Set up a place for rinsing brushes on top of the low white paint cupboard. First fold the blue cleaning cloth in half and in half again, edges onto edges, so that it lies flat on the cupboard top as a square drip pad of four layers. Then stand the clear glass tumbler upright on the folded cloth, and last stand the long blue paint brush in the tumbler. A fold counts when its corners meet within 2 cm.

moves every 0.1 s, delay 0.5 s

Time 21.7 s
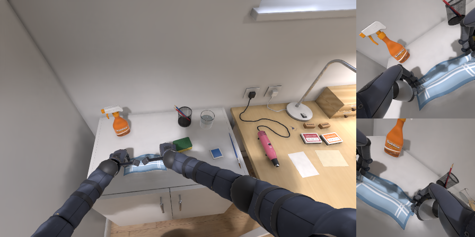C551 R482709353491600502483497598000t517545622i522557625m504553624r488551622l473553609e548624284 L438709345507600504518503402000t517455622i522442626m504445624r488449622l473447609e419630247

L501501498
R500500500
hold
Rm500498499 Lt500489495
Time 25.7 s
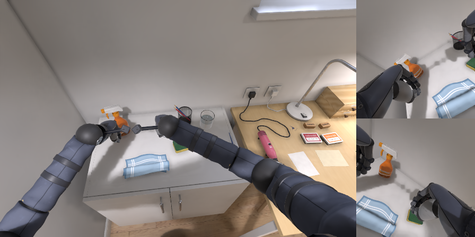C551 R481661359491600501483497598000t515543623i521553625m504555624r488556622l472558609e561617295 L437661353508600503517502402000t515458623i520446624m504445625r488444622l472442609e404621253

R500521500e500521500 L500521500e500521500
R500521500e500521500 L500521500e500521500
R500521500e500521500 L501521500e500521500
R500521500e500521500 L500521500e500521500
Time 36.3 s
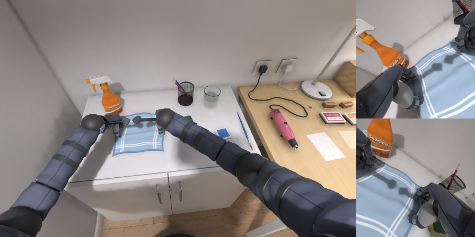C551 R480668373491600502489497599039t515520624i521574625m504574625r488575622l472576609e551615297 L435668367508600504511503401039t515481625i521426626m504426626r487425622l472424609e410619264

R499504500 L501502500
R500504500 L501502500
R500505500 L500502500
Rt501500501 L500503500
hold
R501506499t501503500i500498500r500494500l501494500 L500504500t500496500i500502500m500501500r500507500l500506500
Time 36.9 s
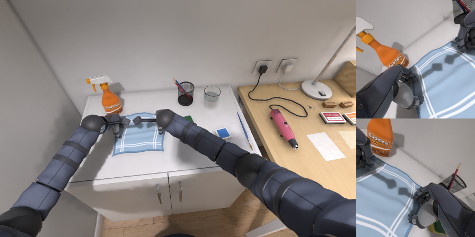C551 R479669373491600502489497599039t514520624i521574625m504574625r488575622l472576609e550615297 L435668367508600504511503401039t515481625i521426626m504426626r487425622l472424609e410619264

R501506498t502510498i500494499m500498500 L500504499t500490498i500505499m500503499
R501507498t502517496i499491498m500496499 L500505498t501484497i500508499m500505499
R501506498t502517496i499491498m500495499r500498500l500498500 L500505498t501482496i500509498m500506499l500502500
R501505497i500494499m500495500r500498500l500498500 L500504498t501487496i500508498m500505499r500502500l500503500
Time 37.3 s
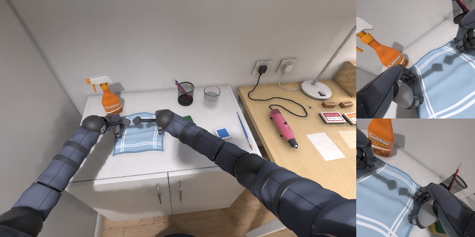C551 R479669373491600502489497599039t514520624i521574625m504574625r488575622l472576609e549615298 L435669368508600504511503401039t515480625i521426626m504426626r487425622l472424609e410620265

R502505496t501506499i500496500m500496501r500497500l500497500 L500503497t501491498i500506499m500505500r500503500l500504500
R502505496t500504500i500497500m500496501r500496500l500496500 L500503496i500504499r500504500l500504500
R501506497t500504500i500496500m500497501r500496500l500496500 L500504497t500497500i500503500m500503501l500503500
R501506497t500504499i500496499m500497500r500496500l500496500 L500504498t500497500i500503500m500503501r500504500l501503500
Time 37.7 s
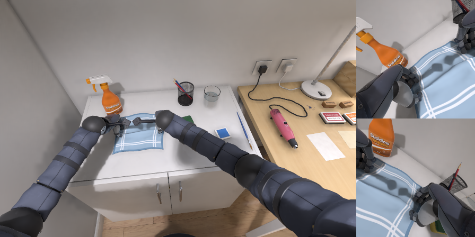C551 R479669372491600503489496599017t516535621i520565624m504570623r488569622l473570609e550615297 L435669367508600504511503401018t516465622i521434624m504430624r487432622l472430609e410620264

R501505497t500504499i500496499m500497501r500496500l500496500 L500504497i500503500l501503500
R501505497i500497499m500497501r500496500 Lt500496499i500504499m500503500r500503500l500503500
R501506496t500503500i500497500l500498500 L499505497i500504499r500503500l500503500
R502506496t500504499i500496500m500498501r500497500l500498500 L500505496t500495498m500502500
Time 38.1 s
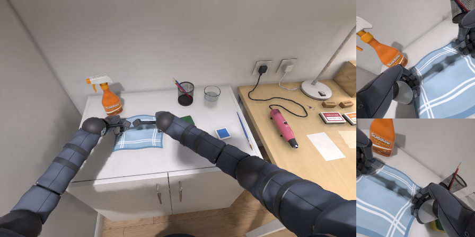C551 R479670372491600503489496599005t516542620i521560623m504564623r488564622l473566609e550616296 L435669366508600504511504401003t517457620i521441623m504436623r487436622l472434610e410620263

R502505496l500498500 L500506496i500505499r500502500l500502500
R501506497t500505498i500495498m500498500r500497500l500497500 L500506497499500500500
R501506498t501506498i500494498m500498500 Lm500501501l500501500
Lt500494498i500505498m500502501r500502500l500501500
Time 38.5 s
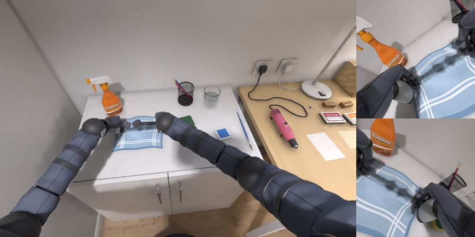C551 R479670371491600503489496599000t516544620i521558623m504560623r488560621l473562609e551616296 L435670365508600505511504401000t517456620i521442623m504440623r487440622l472438610e409620262

Rr500499500 L499507499499500500500
Rm500498501r500499500l500499500 Li499506499l500501500
Rt500506498
Ri499494498r500499500 Li500506498l500501500
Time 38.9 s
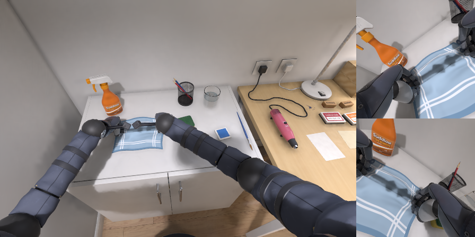C551 R479670370491600503489496599000t516545620i521557624m504558623r488557621l472559609e551617295 L435670365508600505511504401000t517456620i521442624m504441623r487442622l472440610e409621262

Rt500507498i499493498r500499500l500499500 Lt500492497m500502500r500501500l500501500
Rm500499500r500498500 Li500506498l500501500
R501504499m500498500l500499500 L499505498
R502500500t501508497i500492498l500499500 L499501498498500500500
R502495500498501499500 L499496499r500501500l500501500
R502491500m500498500r500499500l500499500 L498492500498500500500i499507497m500502500
R501489500t501508497i499492497m500497500l500498500 L498489500t501492497
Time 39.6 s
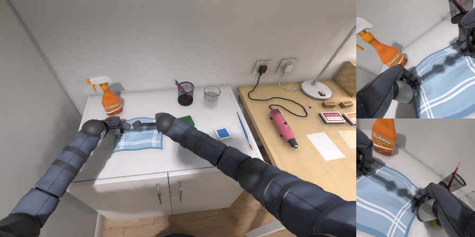C551 R479669370491600503489496599000t516545621i521557624m504557623r488555622l472557609e551617295 L435670365508600505511505401000t517456621i521443624m504442623r487444622l472442610e409621262

R501490500r500498500 L499489500i500507498r500501500
R501492500t501507497i499493497m500497499 L500492500
Rt501508497 Ll500501500
Lm500502500
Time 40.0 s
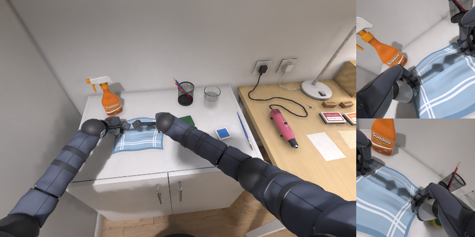C551 R480668369491600501490498599000t516547621i521554624m504556624r488554621l472556609e552616295 L435668364508600503511502401000t516454620i521443624m504443623r487445622l472443610e409620261

L500500500t501493498i499507498
Rl500499500 Li499506498r500501500
Li499507497m500503499l501501500
Lt501494498i499508497r500502500l501502500
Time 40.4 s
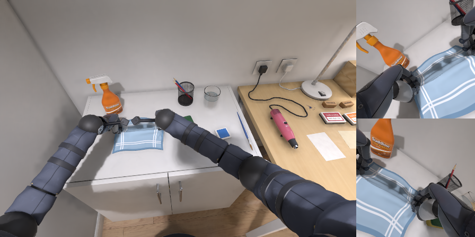C551 R480664369491600501490498599000t516547621i520554624m504555624r488552622l472554609e553616296 L435665364508600503511502401000t516453620i521444625m504444624r487446622l472443609e408619262

hold
Lm501503499
R500499500 L500498500t502493497i500509497
R500494500 L500493500501499500500
R500489500501500500500 L500489500502499500500m500504498
R500486500502500500500 L501487500502500500500r500501500
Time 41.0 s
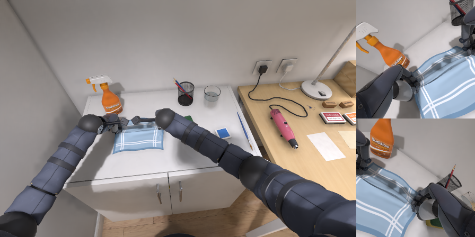C551 R480664369491600501490498599000t516547621i520555624m504555624r488552621l472553609e553616296 L435665364508600503511502401000t515451621i520444625m504444625r487448622l473446610e408619262

R499486500503500500500 L500486501502500500500l500501500
R499487500 L500486501502500500500
R500490500501499500500 L500488500
R500494500 L500493500501500500500
Ri500492497
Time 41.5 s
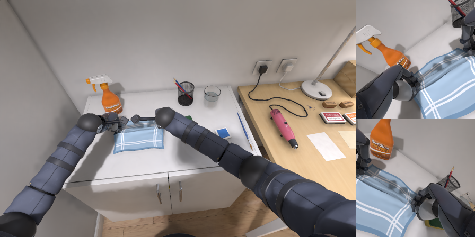C551 R480661369492600502490497599000t516547621i520555624m504555624r488552621l472553609e553616296 L435661364508600505511504401000t516452621i521445625m504444625r487448622l473446609e407619261

R500500500
Rr500499500
hold
R500498500501500500500 L500498500
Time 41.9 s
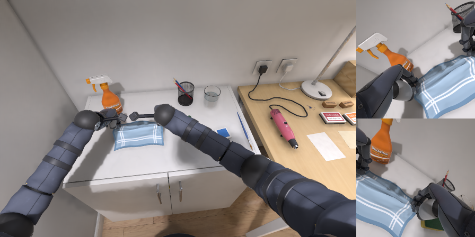C551 R480656369491599505489494599000t516547621i520555624m504555624r488552621l472553609e554615297 L435656364508599507511506401000t515452621i521445625m504444625r487449622l473447609e406619261

R500492501502501500500 L500493501501500501500
R500486503502501500500 L500487503502500501500
R499480505503500500500 L500481505503500500500
R499478506504500501500e503493507 L499477507504500500500
R500477508505500501500 L499476508504500501500
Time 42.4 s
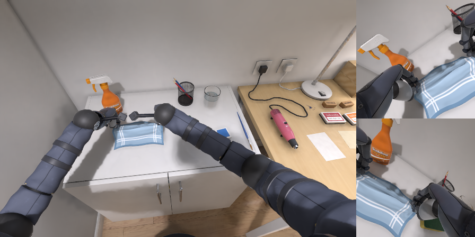C551 R480655369491599505489494599000t516547621i521555625m504555624r488551621l472553609e554615297 L435655364508599507512506401000t515452621i521445625m504444625r487449622l473447609e406619261

R500478510504500500500 L500478509504500501500
R499482509503500500500 L500482509504500500500
R499487507503500501500 L499487507503500500500
R499494503
